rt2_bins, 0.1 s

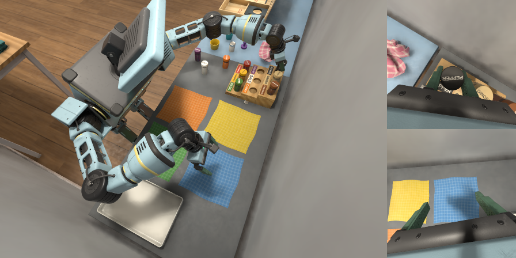R 618 -122 223, 48 13 -87, 26 -97 0, 110. L 706 558 138, 43 18 -88, 39 -92 0, 41. Base. Camera 692 -337 927, -25 37 -89, 87 49 -4

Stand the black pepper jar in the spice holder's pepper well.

0 128 128 128 128 128 128 0 128 128 127 128 128 128 183 128 128 128
